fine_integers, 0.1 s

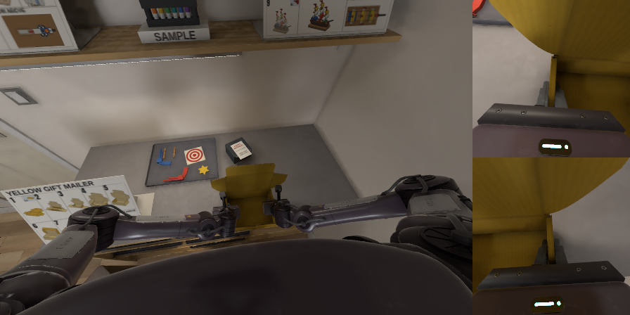R 371 -223 836, 56 -8 -83, -5 -100 6, 12. L 378 -3 839, 58 -2 -82, -5 -100 -1, 9. Base. Head -9 54. Camera 124 -12 1591, 57 -9 -81, -15 -99 0
37087,-22280,83555,29328,-444,8951,1179,37850,-255,83880,29857,-866,9488,917,0,0,0,-1503,9499

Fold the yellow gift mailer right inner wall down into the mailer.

37045,-22118,82676,29073,-358,9113,846,37864,-435,83899,29837,-883,9555,632,-2,19,2,-1505,9497
